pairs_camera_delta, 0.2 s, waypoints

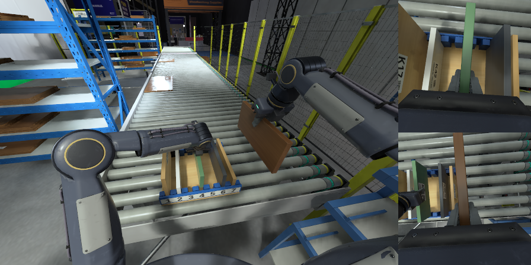R 230 -37 514, -7 48 88, 98 -11 13, 18. L -12 96 679, -8 40 92, 99 -9 13, 18. Base. Head 0 37. Camera 837, 0 -80 -61

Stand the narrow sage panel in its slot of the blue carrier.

R: position x=+0 y=-1 z=-1 grip=-18 | L: position x=-1 y=+10 z=+6 rotation rx=+0.0 ry=+0.0 rz=-0.1 grip=-18 | base forward=+0 left=+0 turn_left=+0.0
